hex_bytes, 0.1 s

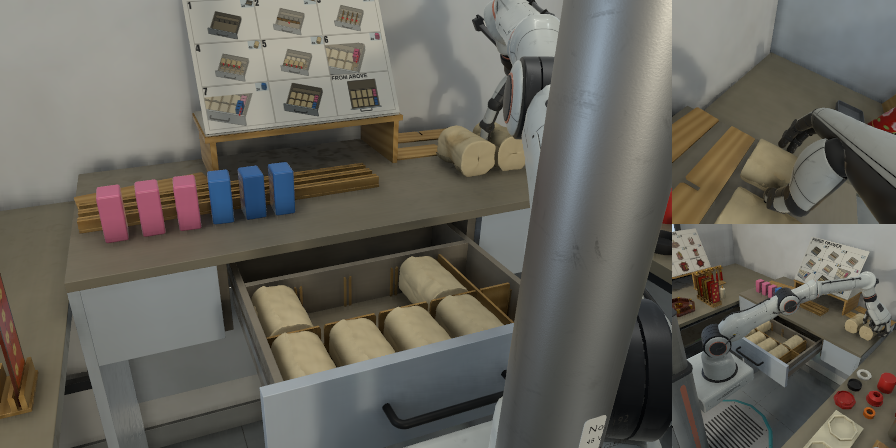R 370 391 1215, -28 95 16, 92 21 33, 77, tips 21 17 177, 34 115 178, 9 115 178, -14 58 93, -31 55 84. Base. Camera 583, -1 44 90, 100 1 0

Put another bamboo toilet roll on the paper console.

8008008008008008006AF800800800800800800800800800800800800800800800800800800
